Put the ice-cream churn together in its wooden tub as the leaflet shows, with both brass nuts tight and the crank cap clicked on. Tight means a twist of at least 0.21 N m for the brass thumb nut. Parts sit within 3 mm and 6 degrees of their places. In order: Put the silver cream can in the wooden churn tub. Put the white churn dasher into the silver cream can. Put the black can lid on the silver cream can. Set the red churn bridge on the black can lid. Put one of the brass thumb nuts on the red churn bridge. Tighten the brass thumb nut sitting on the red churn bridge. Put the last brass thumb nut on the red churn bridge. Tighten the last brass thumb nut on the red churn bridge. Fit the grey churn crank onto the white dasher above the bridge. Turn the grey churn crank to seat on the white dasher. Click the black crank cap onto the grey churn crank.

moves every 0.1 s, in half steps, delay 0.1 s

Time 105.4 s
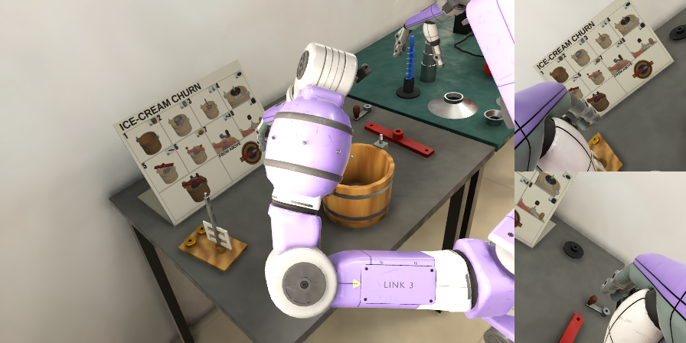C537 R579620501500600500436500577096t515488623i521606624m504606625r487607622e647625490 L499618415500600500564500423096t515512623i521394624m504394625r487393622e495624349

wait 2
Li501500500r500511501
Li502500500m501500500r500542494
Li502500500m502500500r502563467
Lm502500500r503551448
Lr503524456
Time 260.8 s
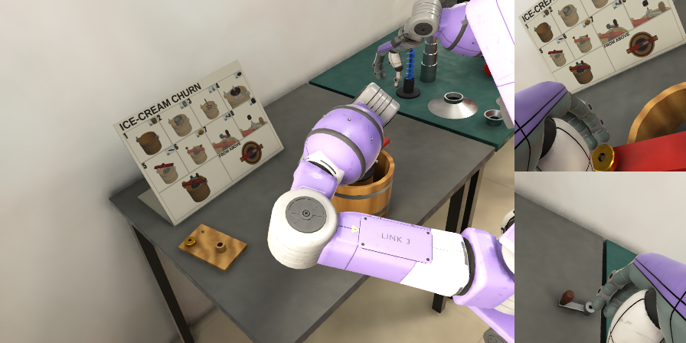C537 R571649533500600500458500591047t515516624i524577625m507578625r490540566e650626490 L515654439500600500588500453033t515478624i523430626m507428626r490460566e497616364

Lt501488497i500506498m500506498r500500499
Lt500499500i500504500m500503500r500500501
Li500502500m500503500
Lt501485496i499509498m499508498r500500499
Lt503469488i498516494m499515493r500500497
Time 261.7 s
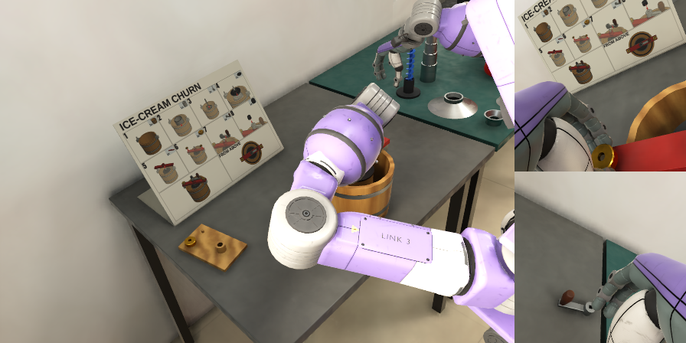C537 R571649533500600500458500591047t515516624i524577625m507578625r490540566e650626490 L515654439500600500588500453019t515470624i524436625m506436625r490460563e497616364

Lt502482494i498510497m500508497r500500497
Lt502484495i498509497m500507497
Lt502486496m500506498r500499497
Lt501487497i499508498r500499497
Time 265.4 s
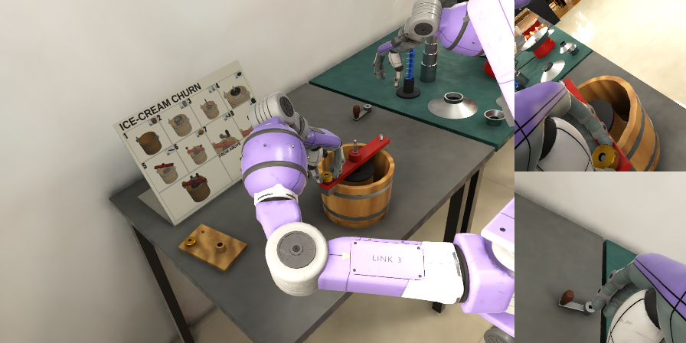C537 R571649533500600500458500591047t515516624i524577625m507578625r490540566e650625490 L515654440500600500413500450020t515471624i524435626m506436625r490456555e495631362

hold
Lt500492498i499504499m500503499
Lt501500500i499500500m499500500
Lt500501500i500499500m500499500
Lt500502500i500498500m500498500
Lt500502500i500498500m500498500
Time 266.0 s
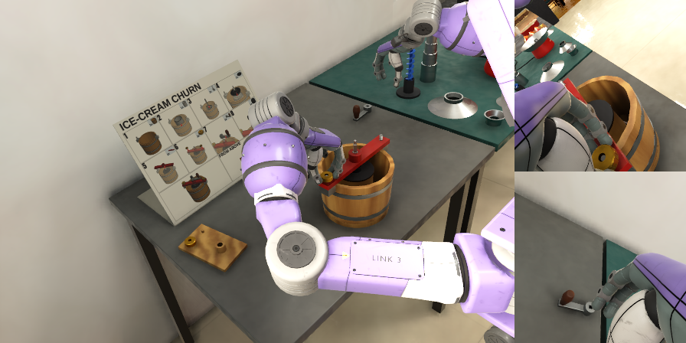C537 R571649533500600500458500591047t515516624i524577625m507578625r490540566e650625490 L515654440500600500413500450025t515474624i524433626m506434625r490456555e495631362

Lt500502500i500497500m500497500
Lt500507500i500492500m500492500r500502504
Li500493500r500503506
Lr500502507
Li500499500r500501506
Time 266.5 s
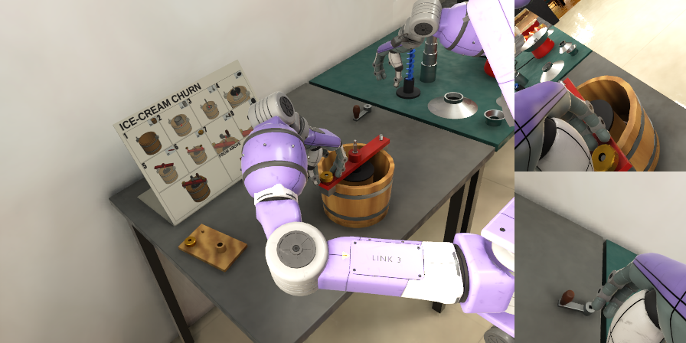C537 R571649533500600500458500591047t515516624i524577625m507578625r490540566e650625490 L515654440500600500413500450038t515480624i524426626m506426625r490459561e495631362

hold
Lr500500503
hold
Lr500500501
hold
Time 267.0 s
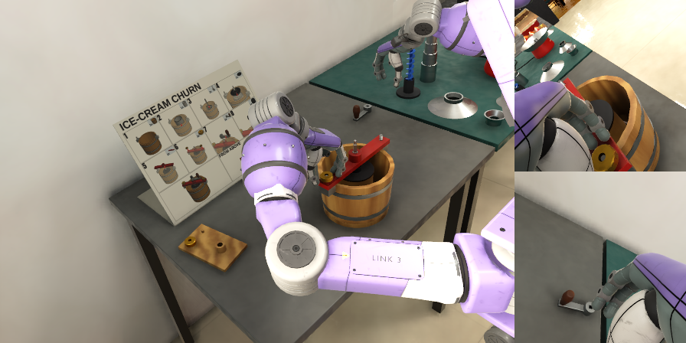C537 R571649533500600500458500591047t515516624i524577625m507578625r490540566e650625490 L515654440500600500413500450039t515481624i524426626m506426625r490459566e495631362

hold
L500500500500488500500
L500500500500472500500
L500500500500454500500
L499500499500444500500
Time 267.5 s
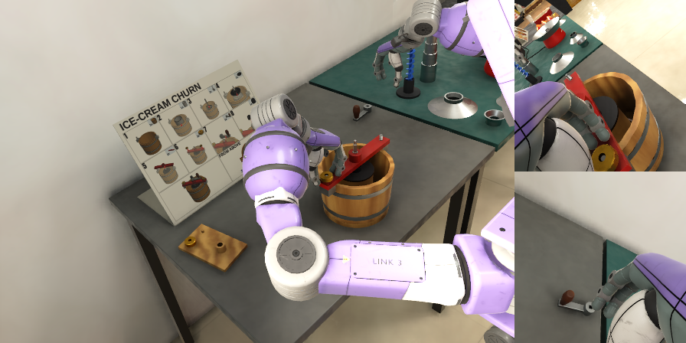C537 R571649533500600500458500591047t515516624i524577625m507578625r490540566e650625490 L515654440500600500425500434039t515481624i524426626m506426625r490459566e494631358

L500500497500438500500
L501498499500436500500e499486456
L501498499500436500500
L501498499500436500500
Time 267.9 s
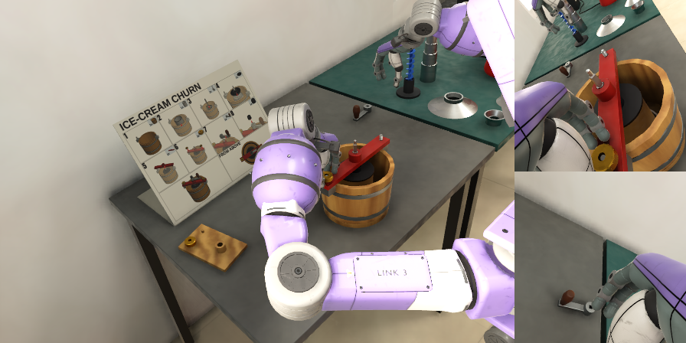C537 R571649533500600500458500591047t515516624i524577625m507578625r490540566e650625490 L515654439500600499462499407039t515481624i524426626m506426625r490459566e494629349

L501500499500436500500
L500500500500436500500
L500500500501436499500
L501500501503436500500e502480504
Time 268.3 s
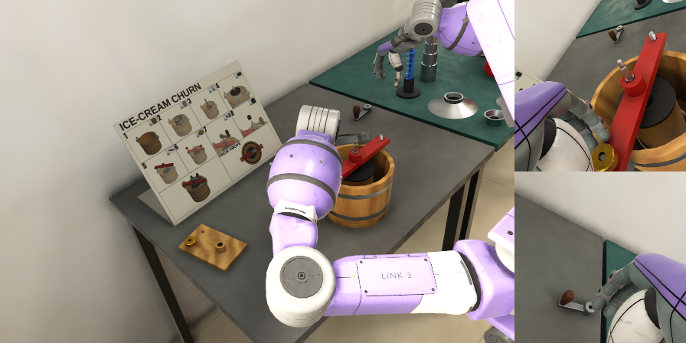C537 R571649533500600500458500591047t515516624i524577625m507578625r490540566e650625490 L515654439500600500514500401039t515481624i524426626m506426625r490459566e494626347

L503500500500436500500
L503500500500436500500
L500502500500436500500
L501500501500436500500
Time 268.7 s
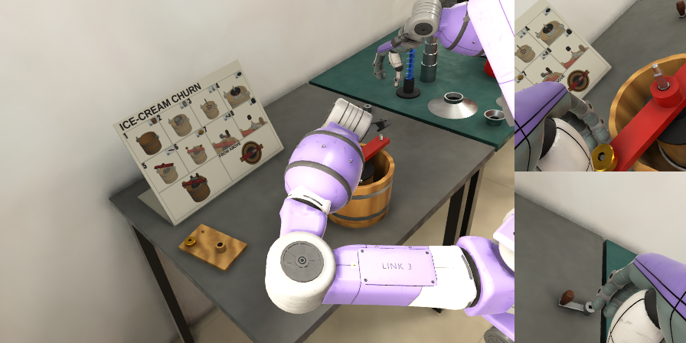C537 R571649533500600500458500591047t515516624i524577625m507578625r490540566e650625490 L515654439500600500558500419039t515481624i524426626m506426625r490459566e495622352

L501498501500436500500e507476549
L501500501499438501500
L500500500499448501500
L500500500500464500500
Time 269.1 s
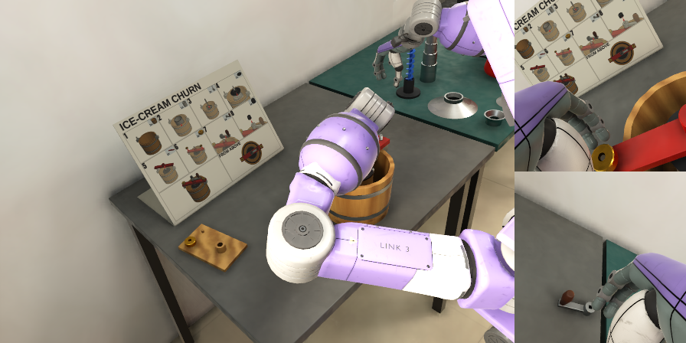C537 R571649533500600500458500591047t515516624i524577625m507578625r490540566e650625490 L515654439500600500584500446039t515481624i524426626m506426625r490459566e497618362

L500500500500482500500
hold
hold
hold
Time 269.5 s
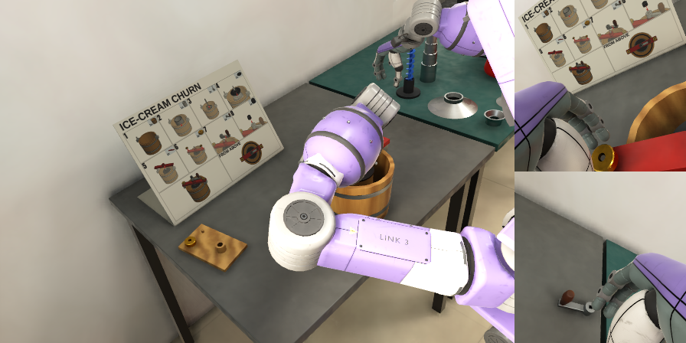C537 R571649533500600500458500591047t515516624i524577625m507578625r490540566e650625490 L515654439500600500588500453039t515480624i524426626m506426625r490459566e497618364

Lt500495500i500506500m500505500
Lt500489500i500512500m500511500
Lt500494499i499503499m500502499
Lt501481495i498509497m500509497r500500498
Lt500498500i500501500m500504500r500501500
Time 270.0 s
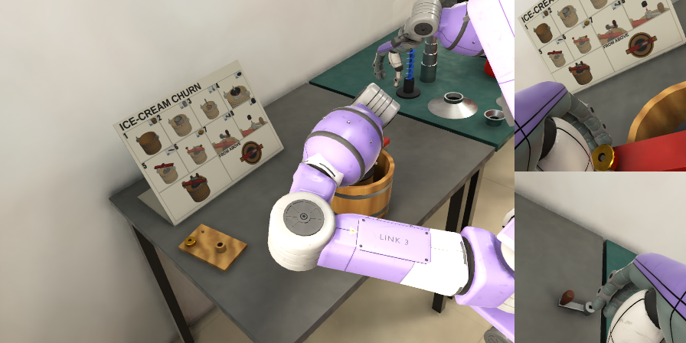C537 R571649533500600500458500591047t515516624i524577625m507578625r490540566e650625490 L515654439500600500588500452023t515471623i523433625m506433624r490459566e497618364

L500500500500498500500t500504501i500498501m500503501r500500501
Lt501491498i500503499m500502499r500500501
Lt503473490i498512496m499509495r500500497
L500500500t503470488i498514495m499512494r500500497
